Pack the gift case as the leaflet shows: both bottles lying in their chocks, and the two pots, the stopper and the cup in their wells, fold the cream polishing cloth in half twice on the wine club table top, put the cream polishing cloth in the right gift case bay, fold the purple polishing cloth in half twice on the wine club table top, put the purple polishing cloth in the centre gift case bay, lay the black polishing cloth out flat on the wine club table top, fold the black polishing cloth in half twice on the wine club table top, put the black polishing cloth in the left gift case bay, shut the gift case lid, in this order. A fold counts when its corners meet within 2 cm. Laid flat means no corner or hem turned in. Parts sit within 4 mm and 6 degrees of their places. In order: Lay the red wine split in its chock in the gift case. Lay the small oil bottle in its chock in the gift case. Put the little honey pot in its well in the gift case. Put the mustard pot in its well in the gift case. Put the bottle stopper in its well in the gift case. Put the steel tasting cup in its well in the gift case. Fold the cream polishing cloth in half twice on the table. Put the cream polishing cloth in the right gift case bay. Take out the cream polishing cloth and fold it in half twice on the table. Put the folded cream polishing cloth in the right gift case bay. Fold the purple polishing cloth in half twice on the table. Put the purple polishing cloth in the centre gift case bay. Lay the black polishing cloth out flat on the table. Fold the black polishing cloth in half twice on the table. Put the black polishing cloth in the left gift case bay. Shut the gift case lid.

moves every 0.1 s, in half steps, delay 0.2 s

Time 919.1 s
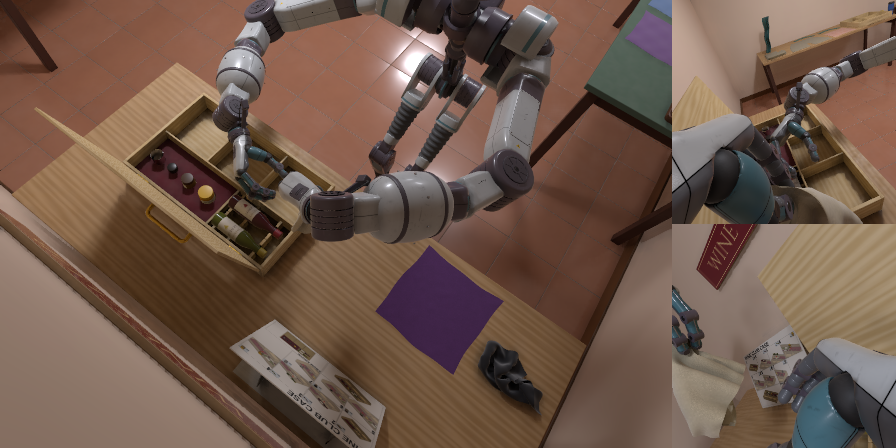C566 R478777399586526456455500411050t521523653i530593654m506593655e459780560 L501736365516597521580500440000t521450651i530431653m506432653e610715374

B507525500
B507523500
B506521500
B506519500
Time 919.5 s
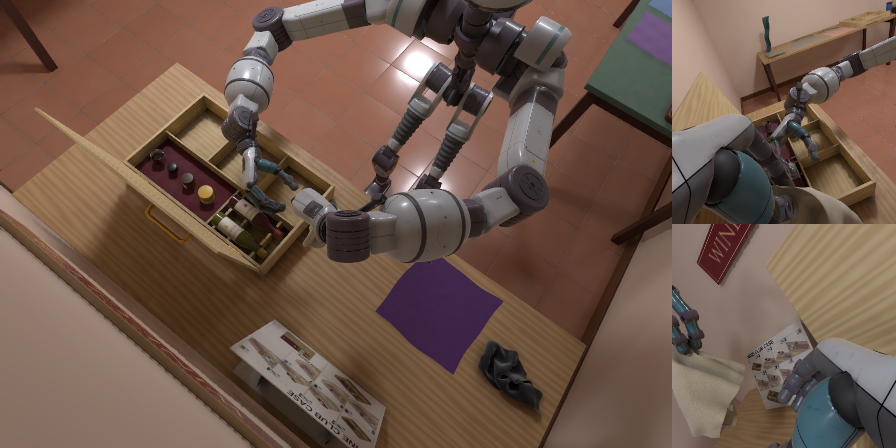C566 R486777390586526456455500411050t521523653i530593654m506593655e466780551 L509736356516597521580500440000t521450651i530431653m506432653e617715365

B505517500
B504514500
B503512500
B503510500
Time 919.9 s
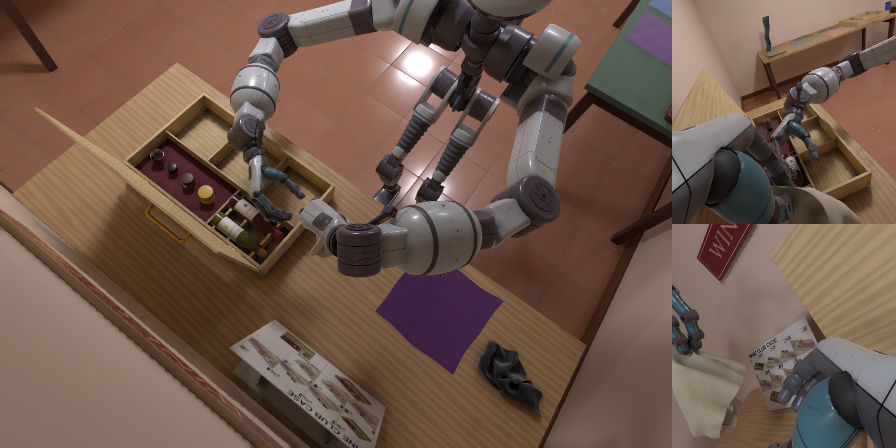C566 R490777384586526456455500411050t521523653i530593654m506593655e471780544 L513736350516597521580500440000t521450651i530431653m506432653e623715358

B502507500
B501504500
hold
hold
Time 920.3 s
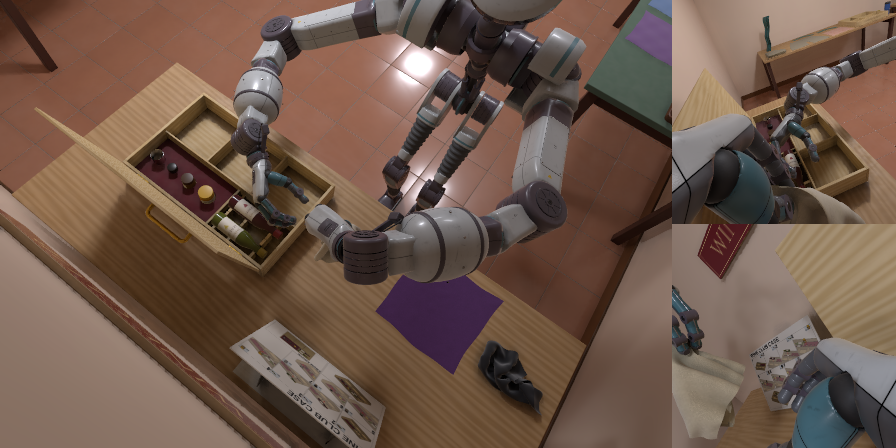C566 R493777381586526456455500411050t521523653i530593654m506593655e474780541 L516736347516597521580500440000t521450651i530431653m506432653e625715354

hold
hold
hold
hold
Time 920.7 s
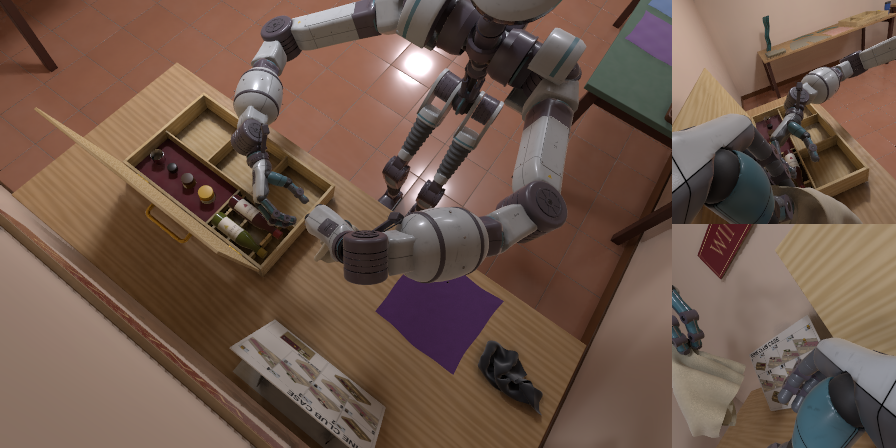C566 R493777381586526456455500411050t521523653i530593654m506593655e474780540 L516736347516597521580500440000t521450651i530431653m506432653e626715354

hold
hold
hold
hold
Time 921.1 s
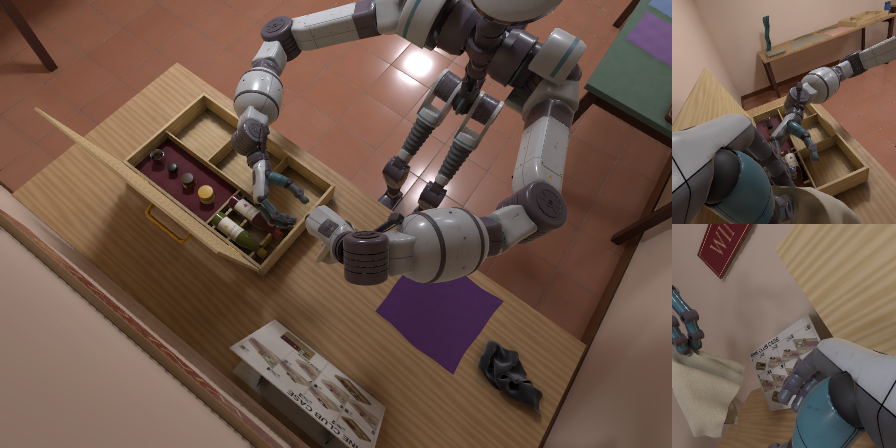C566 R493777381586526456455500411050t521523653i530593654m506593655e474780540 L516736347516597521580500440000t521450651i530431653m506432653e626715354

hold
hold
hold
hold
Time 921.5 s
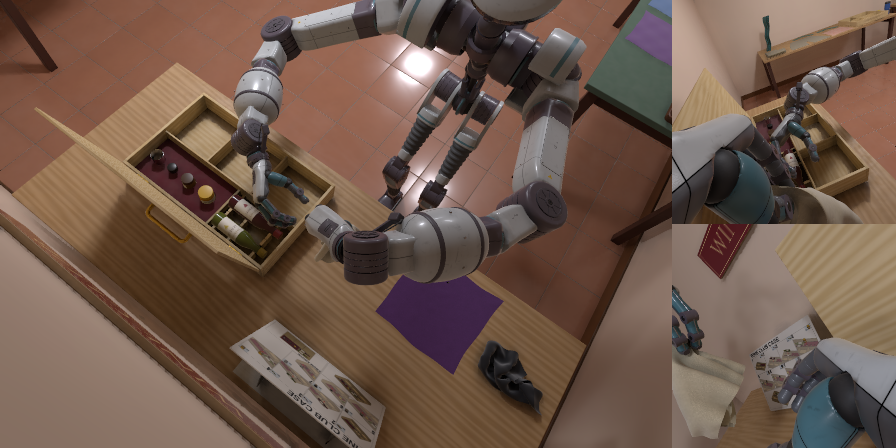C566 R493777381586526456455500411050t521523653i530593654m506593655e474780540 L516736347516597521580500440000t521450651i530431653m506432653e626715354

hold
hold
hold
hold
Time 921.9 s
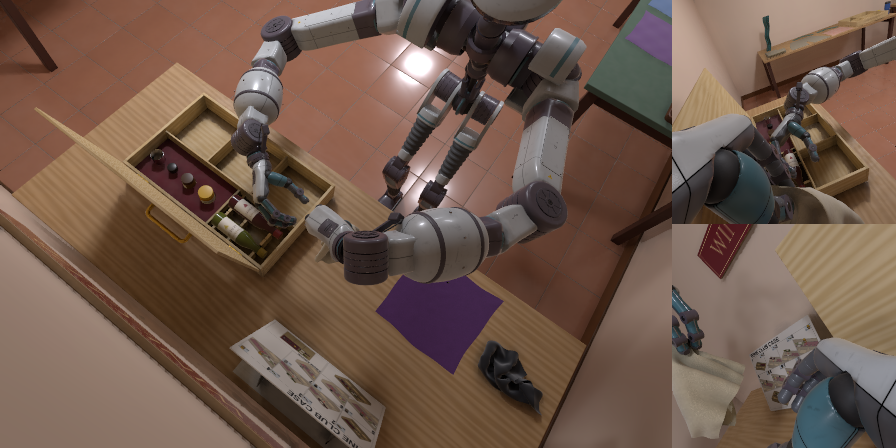C566 R493777381586526456455500411050t521523653i530593654m506593655e474780540 L516736347516597521580500440000t521450651i530431653m506432653e626715354

hold
hold
hold
hold
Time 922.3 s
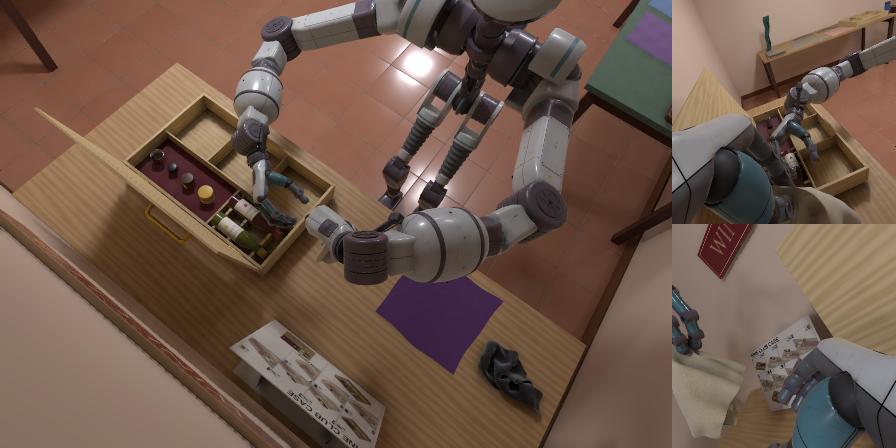C566 R493777381586526456455500411050t521523653i530593654m506593655e474780540 L516736347516597521580500440000t521450651i530431653m506432653e626715354

hold
hold
hold
R510492497499496496500 L501490502
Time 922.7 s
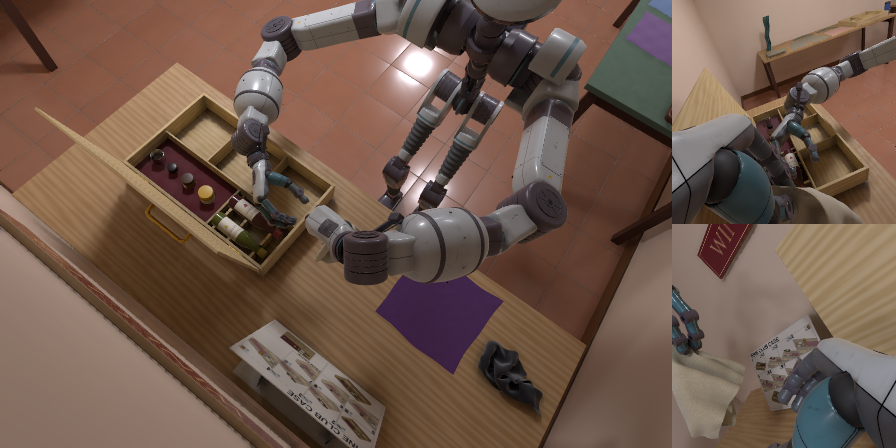C566 R493777381586526456455500411050t521523653i530593654m506593655e474780540 L516736347516597521580500440000t521450651i530431653m506432653e626715354

R520484493499492491500i500499500 L504480505
R527476490495490486500 L506470508
R533472488496488484500m500499500 L507466510
R538472488494486482500t500501500 L507460510
R538470488494484482500 L507458507
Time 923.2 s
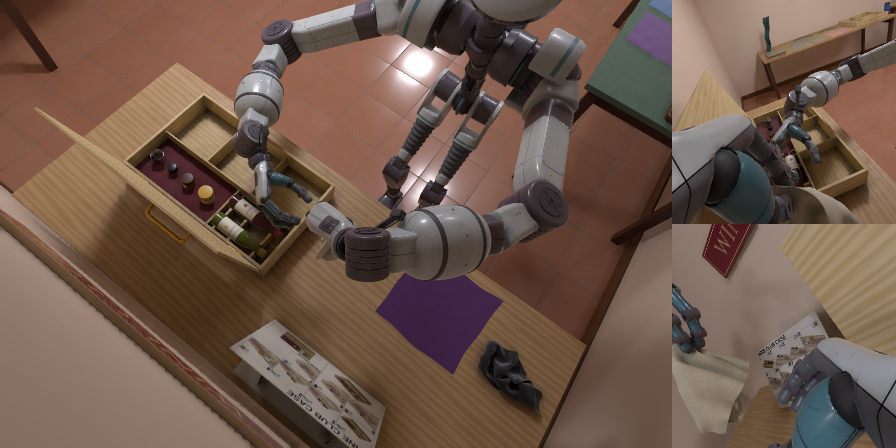C566 R496774380589520460459501409049t521523653i530593654m506593655e475783537 L516733348516597521580500440000t521450651i530431653m506432653e626713354

R536472489494486482500 L509460509
R536470489494486482500t500501500i500499500 L507462510e505476504
R539472489496486481500 L508462511e505474504
R539470486496486481500m500499500 L507460510
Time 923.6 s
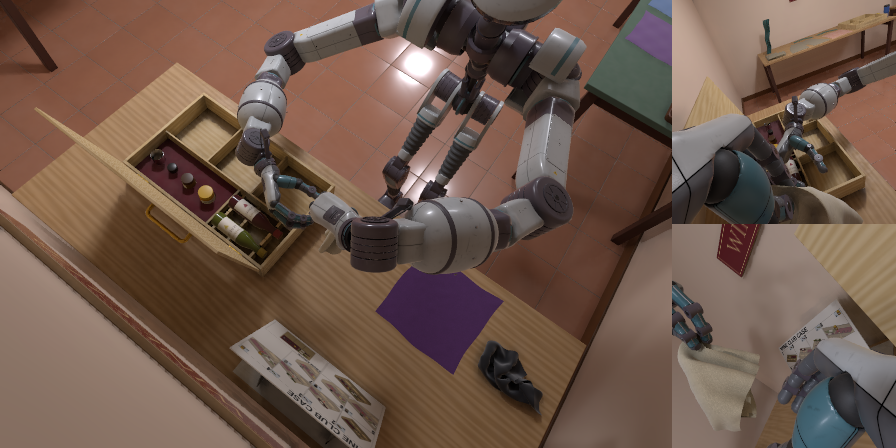C566 R504768378595507469468502405048t521524653i530592654m506592655e478788531 L518725350516597521580500440000t521450651i530431653m506432653e626710355

R539472486496486484500t500503500i500499500m500498500 L507460510
R538470485496486484500t500501500m500499500e510522459 L507460510
R538470485494484482500t500503500i500498500m500499500e512520459 L507460510
R539474486494484482500t500500501i500499500e517524458 L507462510
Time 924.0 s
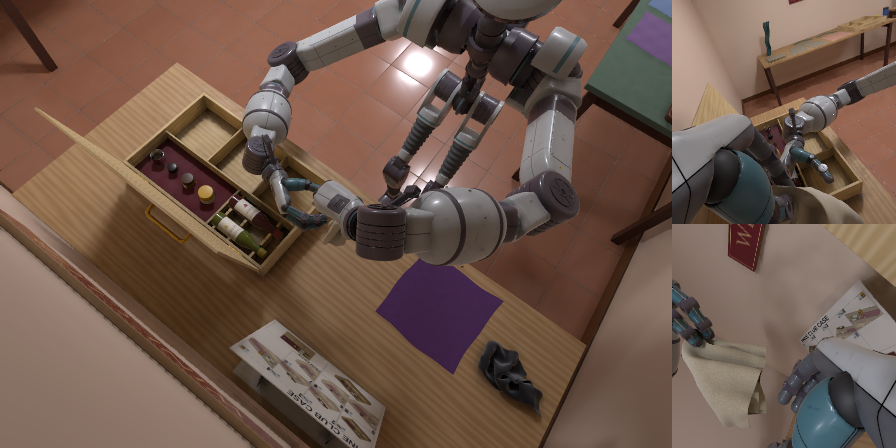C566 R512761376597494478478503402046t521525653i530591654m506591655e481792523 L520717352516597520580500440000t521450651i530431653m506432653e627705355

R539470486494486482500t500499500 L507456513
R541472488497486482500t500499500 L507464513
R532478489497490485500 L506470508e504480505
R520484493497492490500 L505478504
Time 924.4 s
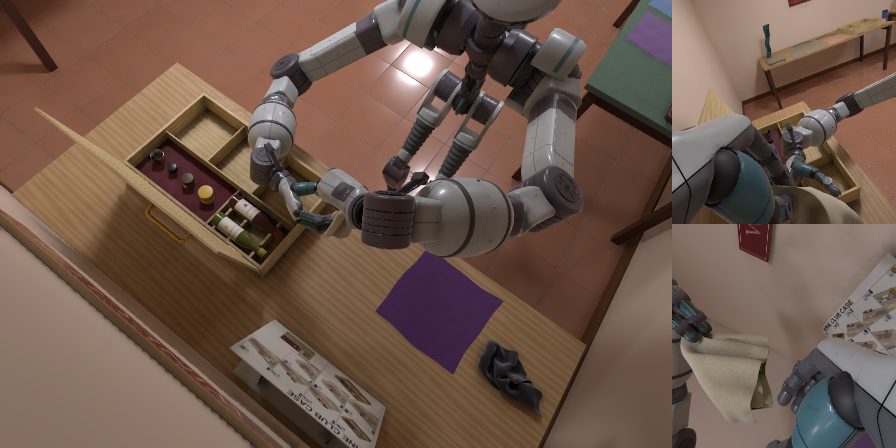C566 R520755373598482489489501401044t521526654i530590654m506590655e484797515 L521709354516597521580500440000t521450651i530431653m506432653e627701356

R510494497
hold
hold
hold
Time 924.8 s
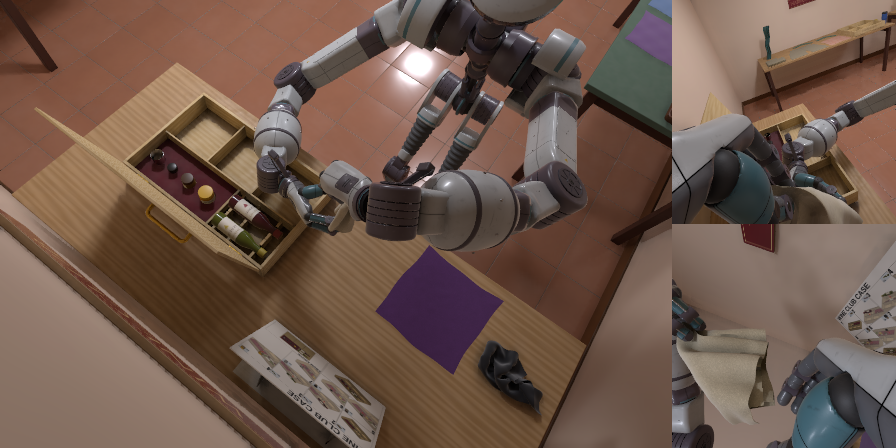C566 R525751372596474496496500400044t521525653i530590654m506590655e487800510 L522704355516597521580500440000t521450651i530431653m506432653e627698357

hold
hold
hold
R494504505500498510500 L500500497500498500500
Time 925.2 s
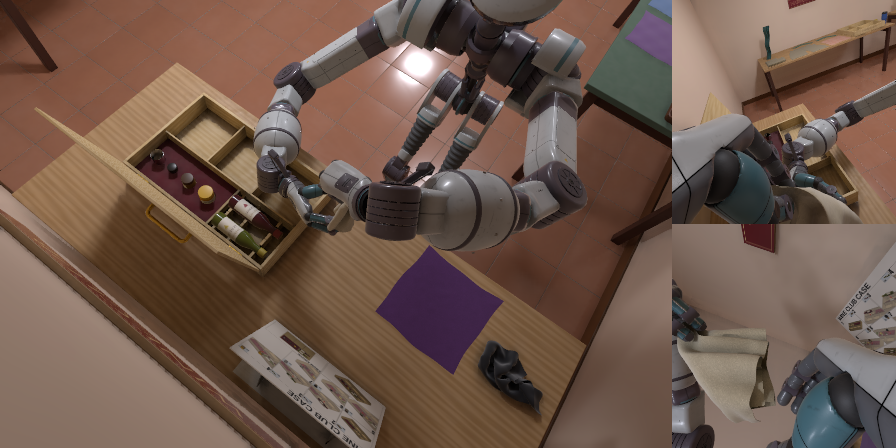C566 R525751372596474495495500400044t521525653i530590654m506590655e487800510 L522704355516597521580500440000t521450651i530431653m506432653e627698357

R485506511500498520500 L499500496500496500500
R474508516499496530500 L500500493500494500500
R472514520500494534500 L498500494500492500500
R472514523501494539500e465442510 L499502491500490500500
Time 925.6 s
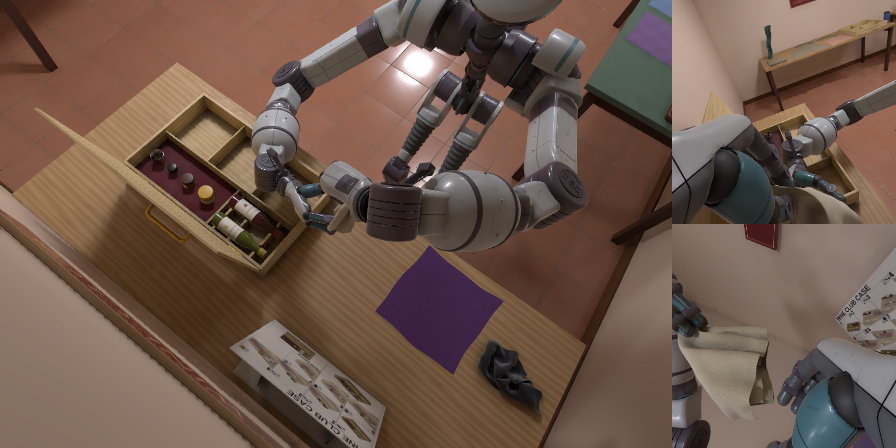C566 R524751373598480496496500400044t521525653i530590654m506590655e485797510 L522704355516597521581500441000t521450651i530431653m506432653e628698357

R475516523499494540500e467442512 L499502491500490500500
R475512523499492540500 L500500493500490500500
R479514522499492540500 L500504493500492500500
R482510520499494540500 L499502491501492502500
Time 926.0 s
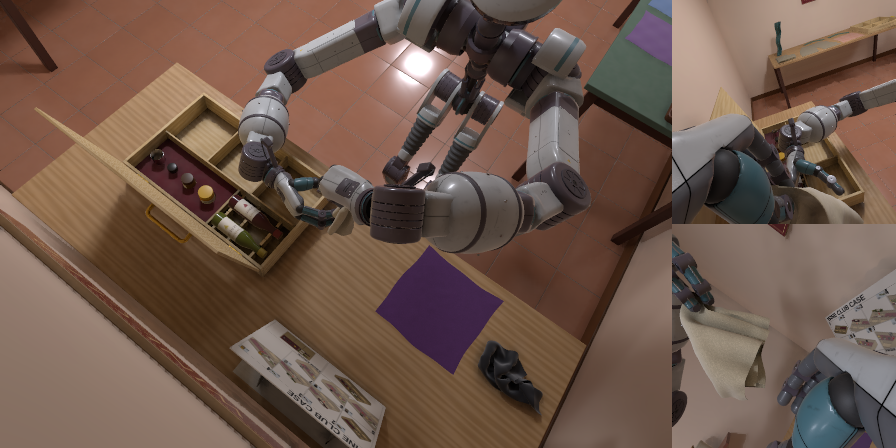C566 R518755378600506500500499400044t521525653i530590654m506590655e478787512 L521704353515597522584499446000t521450651i530431653m506432653e629698356

R488510518498494541500 L499502491500490500500
R495508514496492540500 L501500492500490500500
R500504507494492539500 L503500493498492501500
R505502504491492539500 L501500492498492501500
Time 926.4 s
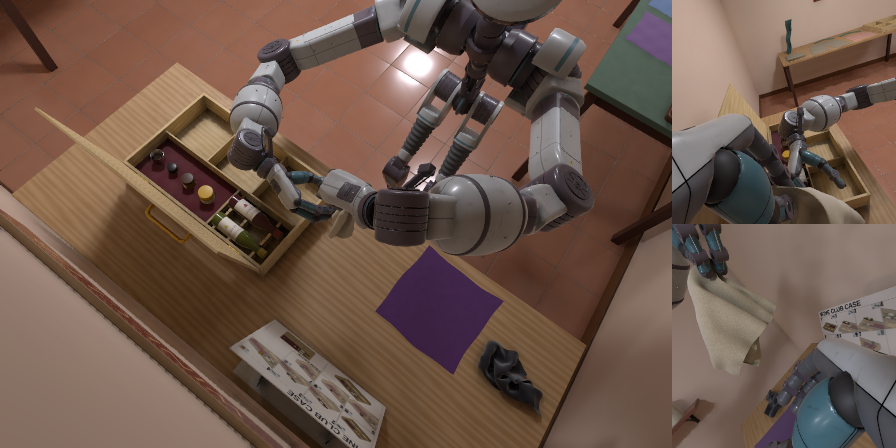C566 R515760382594533505505499400044t521525653i530590654m506590655e473778514 L521705352513596523587500452000t521450651i530431653m506432653e631699355

R509502506491492539500 L501502492500490500500
R511502505491494539500e487462499 L500502490501490502500
R511504505491494539500 L499502491501490502500
R511502505491492539500 L500500493500492500500
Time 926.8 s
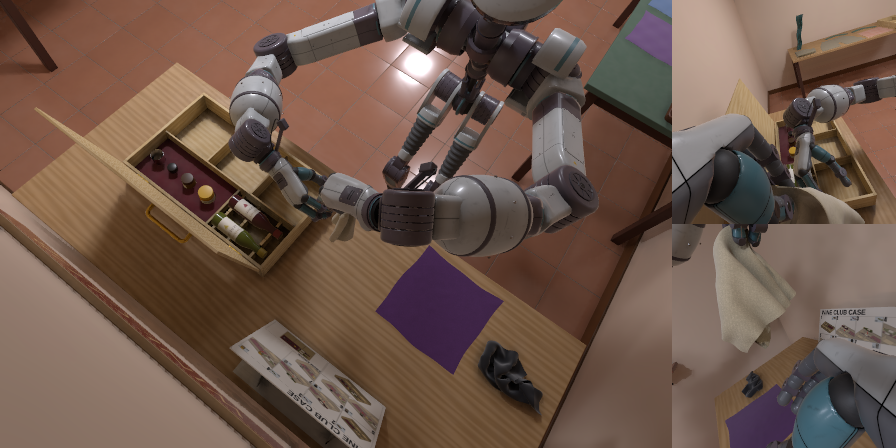C566 R515761384582557507511496401044t521525653i530590654m506590655e471771513 L521705350512597523590499457000t521450651i530431653m506432653e633699355

R511506505491492539500 L500500493500492500500
R511504505491494539500 L500500493500490500500
R511504505491492539500 L501500492500490500500
R514504505492492537500 L501500492500492500500
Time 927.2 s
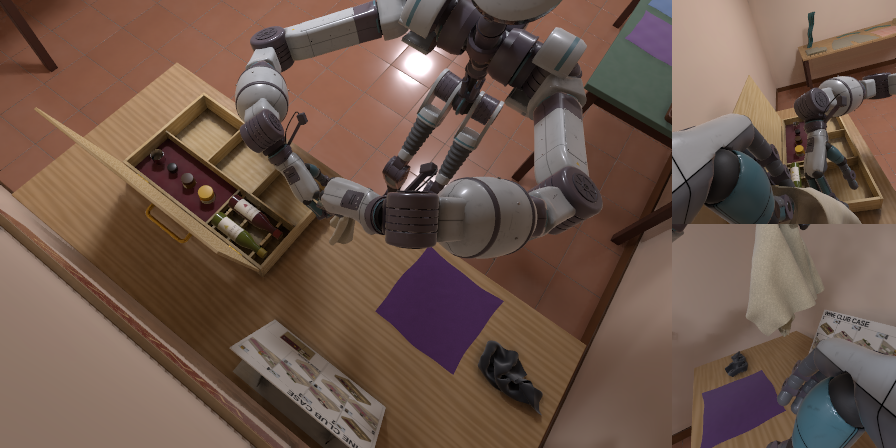C566 R516763385563578506518494402044t521525653i530590654m506590655e469765512 L521705348510596524593500463000t521450651i530431653m506432653e635699354

R514504505492492537500 L501500492498492501500
R514506505491494539500 L500502493498490501500
R512506506491494539500 L500502493500490500500
R512506506490492537500 L500500493500492500500
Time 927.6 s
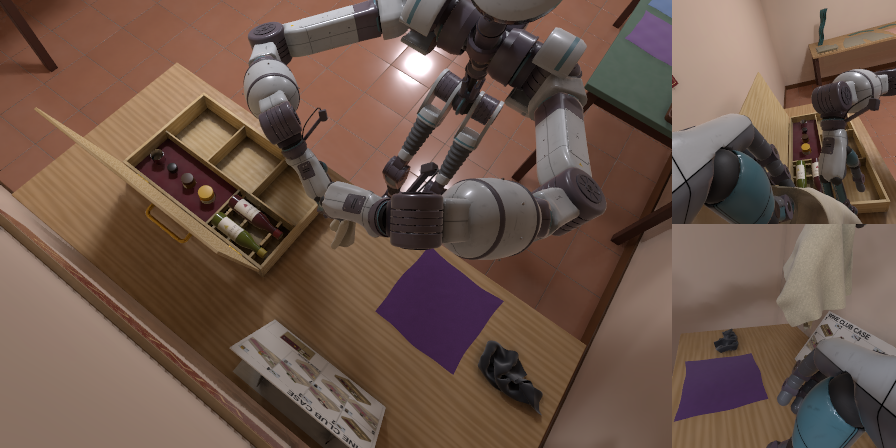C566 R518765385539592504525494403044t521525653i530590654m506590655e467760511 L521705347508597525595500469000t521450651i530431653m506432653e637699354

R512506506492492537500 L499500491500492500500
R514508505492492537500 L499500491500490500500
R514506505491492539500e495478494 L499500491500490500500
R514506505491492539500e495480494 L501500492500492500500e513494498
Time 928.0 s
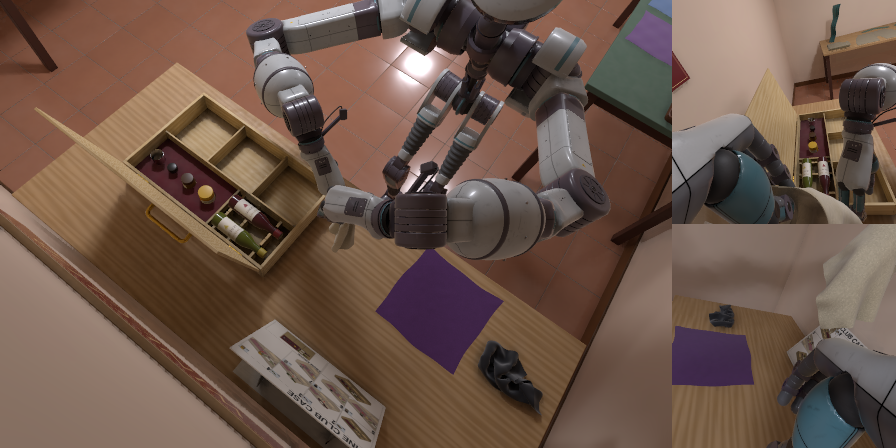C566 R519767386513599499531495405044t521525653i530590654m506590655e467756511 L521705345507597525597500475000t521450651i530431653m506432653e639699353

R514506505490492537500e497484492 L500502493498492501500
R514504502489492535500 L500500493498490501500
R514502499488492535500 L500502493500490500500
R515496494486492535500 L501500492500490500500
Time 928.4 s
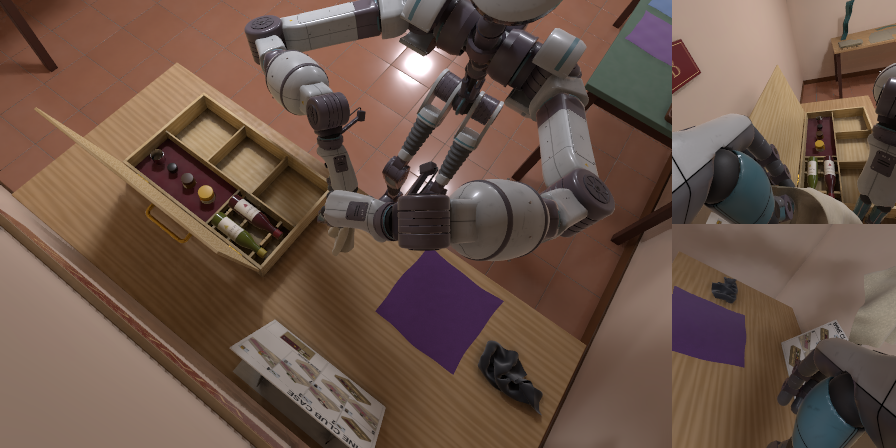C566 R520768387486599492537498407044t521525653i530590654m506590655e466752509 L521705343505597525598500482000t521450651i530431653m506432653e641698353

R515492489482490533500 L500502490500492500500
R515492489479490532500 L500502490500492500500
R515492489479490532500 L499502491500492500500
R513490488480490534500 L498502494500490500500
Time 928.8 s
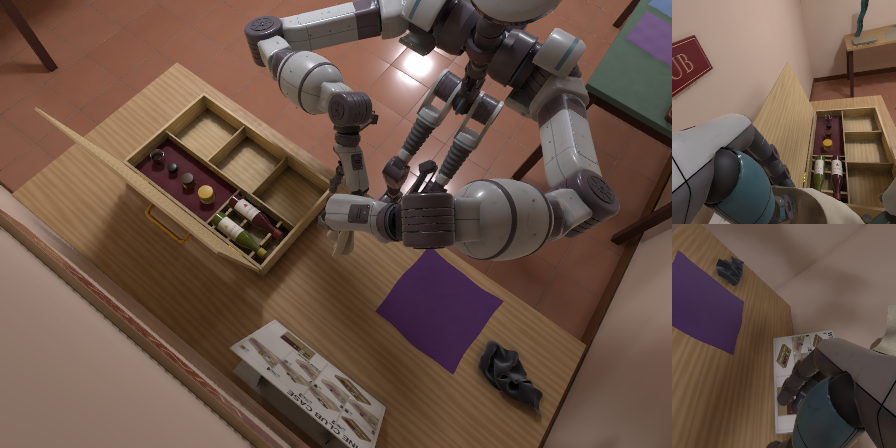C566 R522767385464591481543498410044t521525653i530590654m506590655e466751507 L521706342503597525599500488000t521450651i530431653m506432653e643698352

R514490485482490533500 L500502493500490500500
R511492485482490533500 L500502493500490500500
R511494485480488534500 L500500493501492502500
R511494487479490532500e503506498 L500500493500492503500
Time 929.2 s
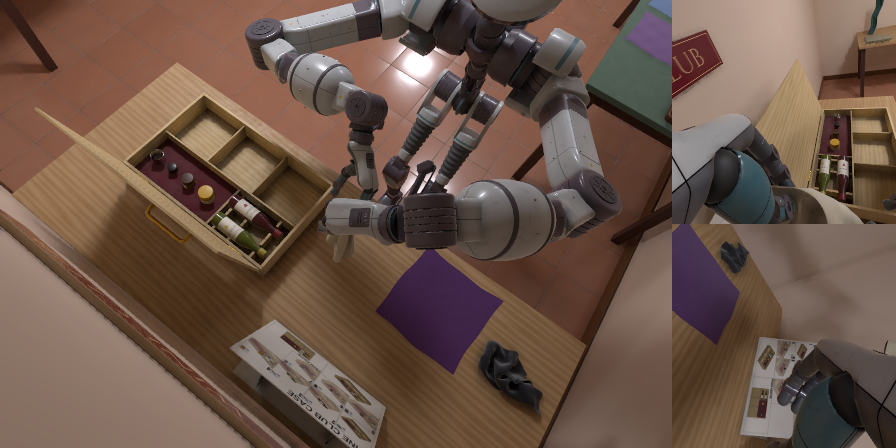C566 R524765382446577466550496413044t521525653i530590654m506590655e467752504 L520706340502597526600499495000t521450651i530431653m506432653e644698352

R512492489479490532500t500502500i500499500m500498500 L499500491498490501500
R511490487479490532500t500503500m500499500 L500500490500490500500
R511492485482488533500t500507499i500497499m500498499 L501502492500492500500
R509490481479490532500t500501500i500501500m500499500 L501502492500492500500
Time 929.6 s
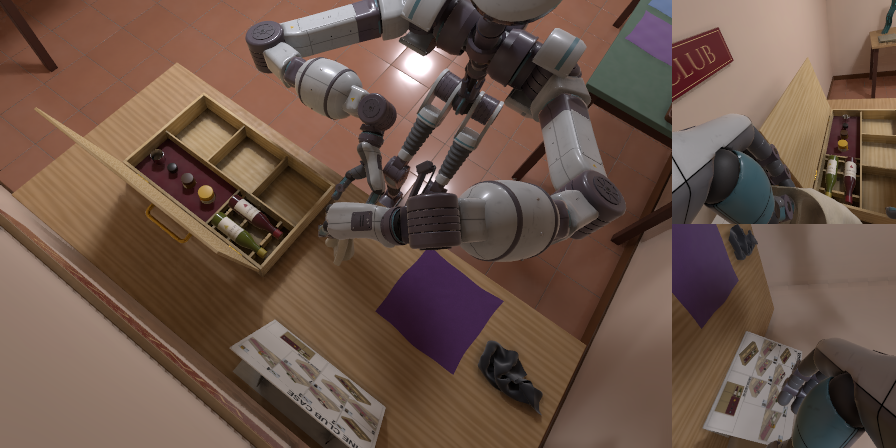C566 R526762379433557452557497418044t521526653i530590654m506590655e467753503 L520706338499597526600500501000t521450651i530431653m506432653e646697352

R506486478478490531500i500500501 L500500493500490500500
R505486479478492531500i500500501 L500500493500490500500
R501482477475492530500i500499500e504518502 L500500493500492500500
R500484476472492530500e504520505 L500500493500492500500e508492501
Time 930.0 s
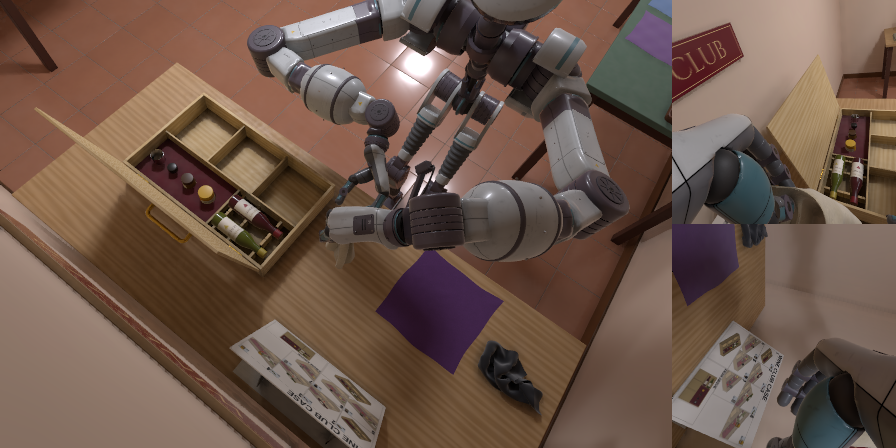C566 R528759374427533440563499422039t521529653i530589654m506588654e468757503 L520707336498597526600500508000t521450651i530431653m506432653e648697352

R499484474472492530500t500502500i500497500m500498500e505524506 L500502493500490500500
R497482472474492529500t500503500i500498500m500499500 L498498494498490501500
R496482471475492528500t500506499i500496499m500498499 L500502493500492500500
R495488476479494522500t500501500i500499500m500499500 L500502493500494500500
